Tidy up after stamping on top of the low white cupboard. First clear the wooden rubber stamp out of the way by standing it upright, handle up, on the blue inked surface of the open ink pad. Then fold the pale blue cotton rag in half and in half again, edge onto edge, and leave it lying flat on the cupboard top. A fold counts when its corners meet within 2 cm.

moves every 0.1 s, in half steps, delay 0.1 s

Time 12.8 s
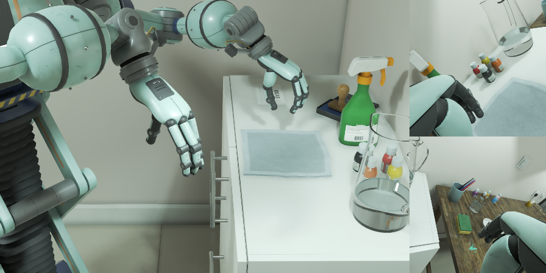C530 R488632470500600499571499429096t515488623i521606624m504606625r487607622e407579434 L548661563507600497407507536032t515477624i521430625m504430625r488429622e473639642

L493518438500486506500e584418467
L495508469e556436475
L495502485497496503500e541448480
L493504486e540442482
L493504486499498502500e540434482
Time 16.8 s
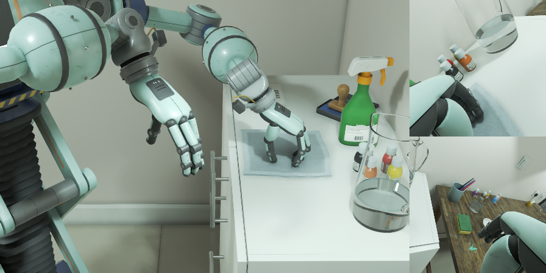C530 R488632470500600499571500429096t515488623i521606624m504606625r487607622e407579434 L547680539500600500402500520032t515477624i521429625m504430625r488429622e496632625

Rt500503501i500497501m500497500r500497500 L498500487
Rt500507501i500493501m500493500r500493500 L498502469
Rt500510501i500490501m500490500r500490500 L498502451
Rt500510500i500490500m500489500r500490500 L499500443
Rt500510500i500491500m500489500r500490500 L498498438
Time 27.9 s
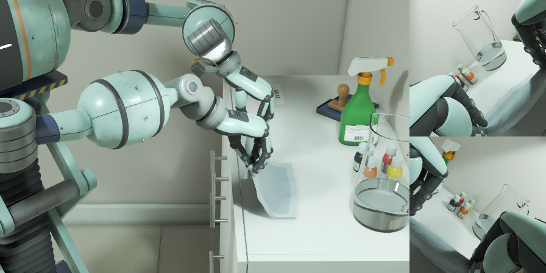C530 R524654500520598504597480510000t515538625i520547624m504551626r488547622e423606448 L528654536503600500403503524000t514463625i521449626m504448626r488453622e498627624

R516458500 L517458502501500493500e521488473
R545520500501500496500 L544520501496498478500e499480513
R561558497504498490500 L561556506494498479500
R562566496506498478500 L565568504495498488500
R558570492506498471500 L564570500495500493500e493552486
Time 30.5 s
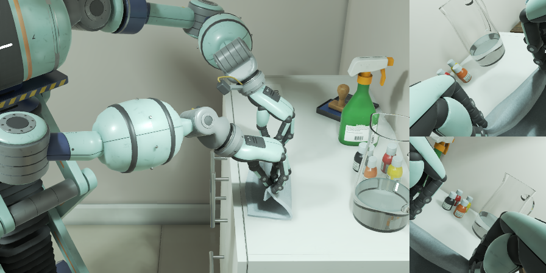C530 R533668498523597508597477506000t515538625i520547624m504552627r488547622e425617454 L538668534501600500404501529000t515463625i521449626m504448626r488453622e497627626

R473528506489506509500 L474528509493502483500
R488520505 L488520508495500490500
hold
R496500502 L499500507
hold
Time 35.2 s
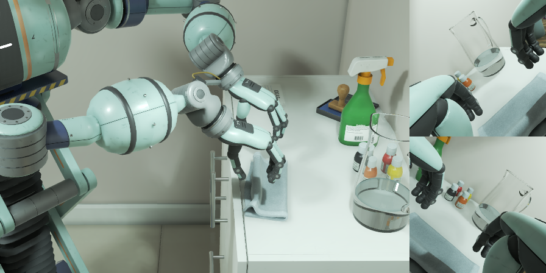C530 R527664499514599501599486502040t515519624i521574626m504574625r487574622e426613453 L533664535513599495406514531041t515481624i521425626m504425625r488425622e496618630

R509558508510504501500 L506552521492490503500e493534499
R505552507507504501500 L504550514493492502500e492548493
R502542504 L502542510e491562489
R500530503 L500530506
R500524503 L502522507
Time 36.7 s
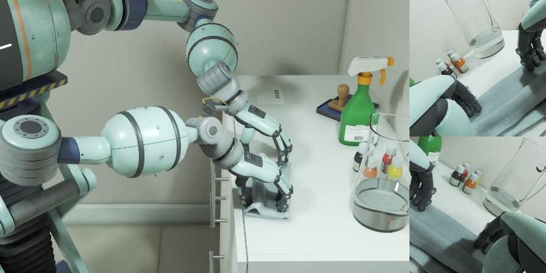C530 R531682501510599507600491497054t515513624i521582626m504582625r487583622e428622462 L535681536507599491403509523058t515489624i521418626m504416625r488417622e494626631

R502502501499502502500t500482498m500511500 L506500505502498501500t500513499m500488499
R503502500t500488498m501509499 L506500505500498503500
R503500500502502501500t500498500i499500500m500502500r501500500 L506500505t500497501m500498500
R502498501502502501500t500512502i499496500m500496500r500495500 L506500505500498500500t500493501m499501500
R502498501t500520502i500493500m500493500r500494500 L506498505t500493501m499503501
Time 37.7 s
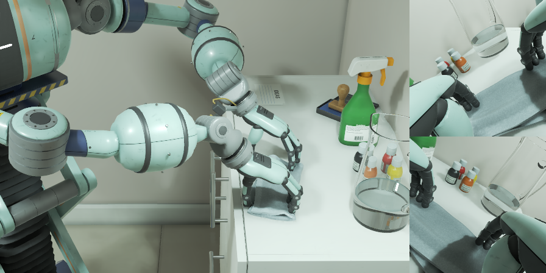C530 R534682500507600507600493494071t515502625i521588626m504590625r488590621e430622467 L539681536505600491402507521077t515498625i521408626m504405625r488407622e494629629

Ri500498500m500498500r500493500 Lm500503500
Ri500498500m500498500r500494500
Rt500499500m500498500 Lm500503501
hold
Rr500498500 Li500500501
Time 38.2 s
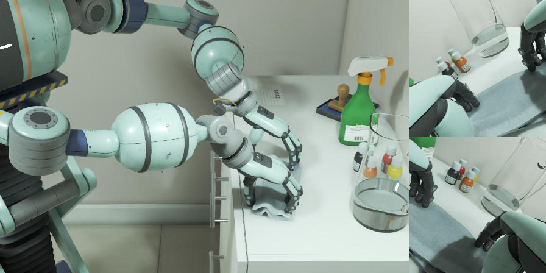C530 R535682500507600507600493494061t515508625i521583626m504586625r488581621e430622467 L539681536505600492402507521076t515499625i521408625m504407625r488407622e494629629

R494498500m500499500 L498498506
R493484502 L498484506
R492468503t500499499 L496470507m501502500
R490454502 L495454509m501500500
R489448504m500499500 L492448509m500499500
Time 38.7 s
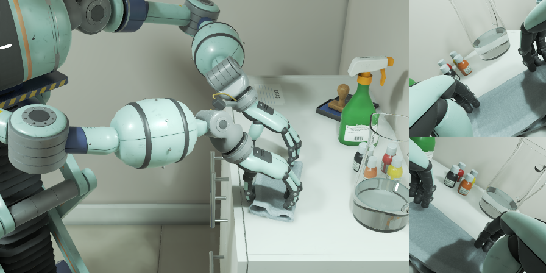C530 R534678500507600507600493494061t515507625i521583626m504585625r488579621e430620466 L539677536505600492402507521075t515499625i521408626m504409626r488407622e495627629

R490452502t500498500i500506500m500504500r500510500 L493452508
R492464503t500495500i500510500m500507500r500514500 L496466510
R495480503t500495500m500507500 L498482509
hold
hold
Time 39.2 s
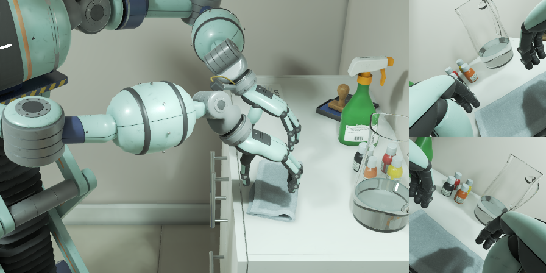C530 R533669500507600507600493494074t515502624i521592626m504592625r488592621e430614463 L538668536505600492402507521075t515499625i521408626m504408626r488407622e496621630

hold
R474486488497502500500 L499498504500506500500t500499500m500501500r500501500
R449474474492504501500 L498498496500514500500t500496500i500504500m500505500r500504500
R426466460490506499500e467488429 L498498487501524498500t500492500i500507500m500508500r500508500
R412466458492508501500e456488422 L494498482501532498500t500490500i500510500m500510500r500510500
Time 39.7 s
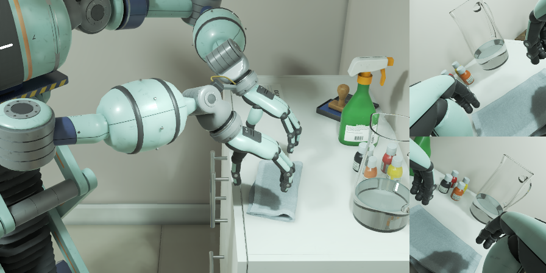C530 R527666496507600503599493492075t515502624i521592626m504592625r488593621e428612457 L538668534504600492404506528071t515496625i521410626m504411626r488410622e496621630

R403468456494510500500e448486420 L494498479501534498500t500489500i500510500m500511500r500511500
R398472456497512500500e444490425 L497498479501536498500t500490500i500511500m500511500r500511500
R398476456499514502500e437496429 L497498476501536498500t500490500i500511500m500511500r500511500
R396480458500516503500 L494502476503536500500t500491500i500506500m500506500r500505500
R396478458500516500500 L495500475501536498500t500496500i500506500m500505500r500505500
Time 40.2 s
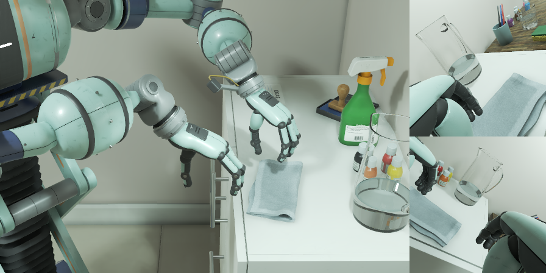C530 R502658483509600498598491481075t515502624i521592626m504592625r488593621e413608435 L537668527503600493419506558038t515481625i521427626m504428626r488427622e497622628

R396480458499514502500 L495502475500536500500t500497500r500504500
R398478459499514502500 L497498476501536498500t500499499i500503499m500502499
R404478461502514501500 L494498476501536498500t500493499i500505499m500503499e514548459
R423482470502512501500 L495498475501538498500t500498500i500501500m500500499
R446490480499508502500 L495500475503538500500t500496500i500502500m500501500
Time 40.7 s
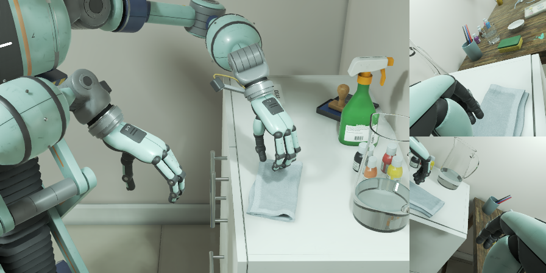C530 R476653472509600498594490469075t515502624i521592626m504592625r488593621e394605420 L536668519501600495443505582026t515474624i521433625m504433625r488431622e499626624

R473492492 L498498475501536498500t500501500i500498500m500499500
R490498499 L495502475501536498500t500501500
L495500475501536498500
L495500475503536500500
L495500475503536500500
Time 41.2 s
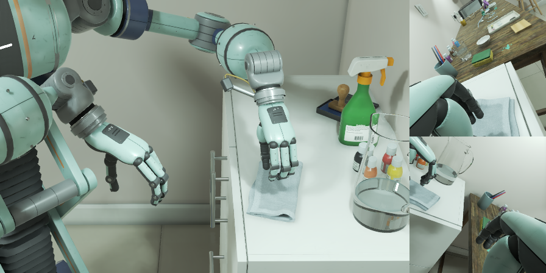C530 R471652470509600497594491466075t515502624i521592626m504592625r488593621e389604417 L536669511500600497474503596028t515474624i521432625m504432625r488431622e502633615

L495500475501536498500
L495500475501536498500
L494500473501536498500
L494498473501536498500
L494498476501532498500
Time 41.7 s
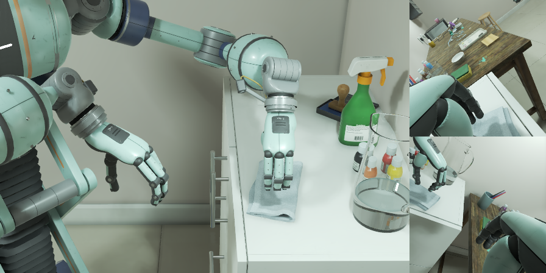C530 R471652470509600497594491466075t515502624i521592626m504592625r488593621e389604417 L535669504500600499507501600028t515474624i521432625m504432625r488431622e505637603

L496498483501524498500
L497498492500514500500
L498498499500506500500
hold
hold
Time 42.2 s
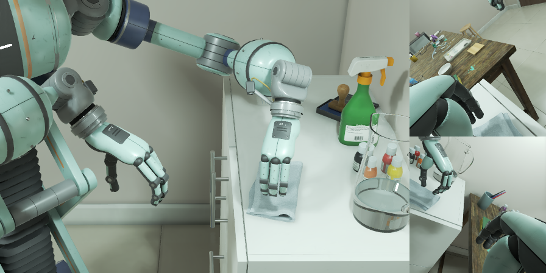C530 R471652470509600497594491466075t515502624i521592626m504592625r488593621e389604417 L535669500500600500524500597028t515474624i521432625m504432625r488431622e507639595

hold
hold
hold
L499498502
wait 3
L496520505
L495538506
L493544508
L495538506
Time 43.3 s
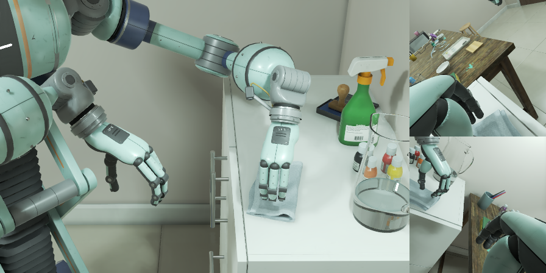C530 R471652469509600497594491466075t515502624i521592626m504592625r488593621e389604417 L535673500500600500523500597028t515474624i521432625m504432625r488431622e506640596

L496530505
L497524503
L499514502
hold
Lm500499501
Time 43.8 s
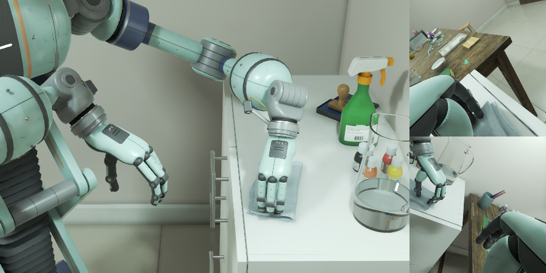C530 R471652470509600497594491466075t515502624i521592626m504592625r488593621e389604417 L534680501500600499523501597027t515475624i521432625m504432625r488432622e505643596

Li500500501
Lt500499501m500500501r500502500
L497506503t500496500i500503500m500504500r500506500
L497508503t500495500i500505500
Lt500494500i500506500m500505500r500506500
L499508504t500495500i500505500m500504501r500506500
Lt500495500i500506500m500504501r500506500
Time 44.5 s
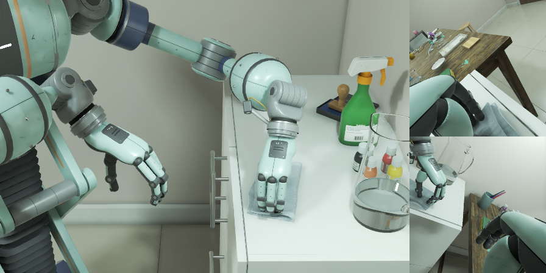C530 R471652470509600497594491466075t515502624i521592626m504592625r488593621e389604417 L534680500500600499523501597020t515471625i521436626m504437625r488437622e505643596

Lt500494500i500506500m500505501r500506500
Lt500494500i500506500m500505500r500506499
Lt500494500i500506500m500505500r500506499
Lt500492499i500507499m500506499r500506500
Lt500497499i500508499r500505500
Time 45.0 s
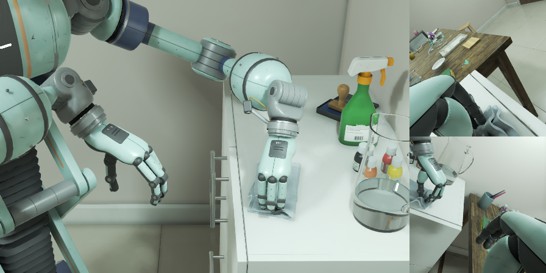C530 R471652470509600497594491466075t515502624i521592626m504592625r488593621e389604417 L534680500500600499523501597008t515467625i521443626m504443626r488447621e505643596

Li500504499m500506500r500505500
hold
Lm500506500
Lt501490498i500506498m500501499
Lt502484496i500509497m500502498
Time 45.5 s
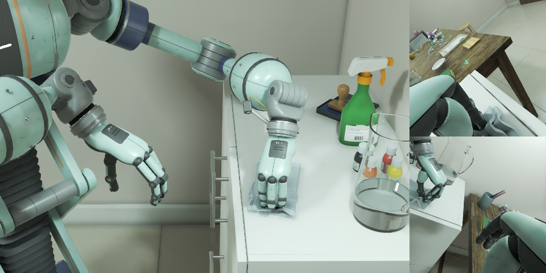C530 R471652469509600497594491466075t515502624i521592626m504592625r488593621e389604417 L534680500500600499523501597005t514469626i521448626m504449626r487453622e505643596

Lt502478494i499511496m500504497
Lt502478493
hold
Li499510496
L500500506499500502500
L501476511492500503500
L503454521485498505500
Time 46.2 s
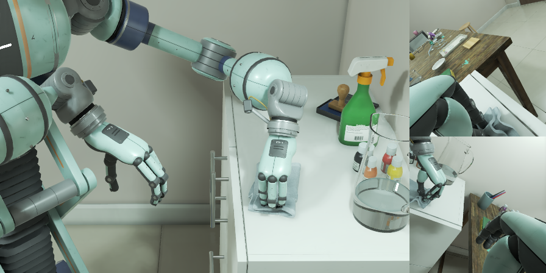C530 R471652469509600497594491466075t515502624i521592626m504592625r488593621e389604417 L534679501500600498523502597001t514466625i522451625m504449625r487453622e505643597

R497498503 L507440538476498506500
L509442550471500506500
L511458549473500506500
L510474538482500506500
L504488520490500505500
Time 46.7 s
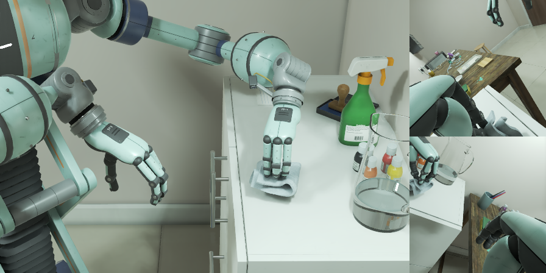C530 R471651470509600497594491466075t515502624i521592626m504592625r488593621e389604417 L536666510495597477522523595000t514465625i522450626m504450625r487453622e502639610

L499496507496500502500
hold
hold
hold
L498500514493498502500
L499502526483498504500
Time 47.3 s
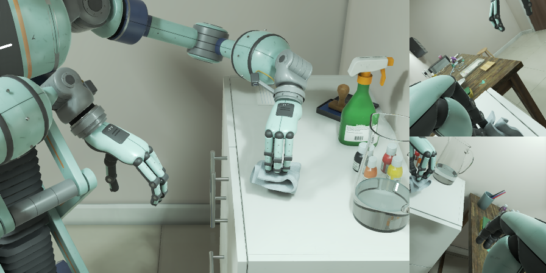C530 R471652470509600497594491466075t515502624i521592626m504592625r488593621e389604417 L537666511494597475522526594000t514465625i522450626m504450625r487453622e501638612

L498506538473498506500
L499508544467496508500
L502516549465496510500
L505522549468498509500
L503526542473500506500
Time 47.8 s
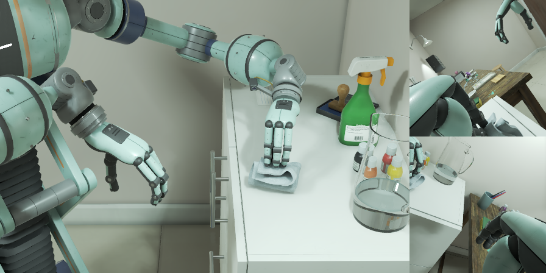C530 R471652470509600497594491466075t515502624i521592626m504592625r488593621e389604417 L537667519490587452518549585000t514465625i522450626m504450625r487453622e492644622

L501524533480500504500e483534486
L500514518490500502500
hold
hold
hold
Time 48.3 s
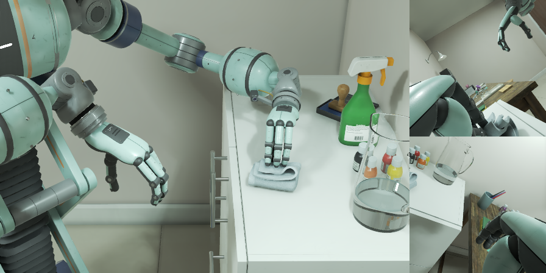C530 R471652469509600497594491466075t515502624i521592626m504592625r488593621e389604417 L538671525487579439516562577000t514464625i522449626m504450625r487453622e486650623

hold
hold
L495498503
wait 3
Lt502485495i498508497m500500499r500497501
Lt501501499i499491501m500488501r499488501
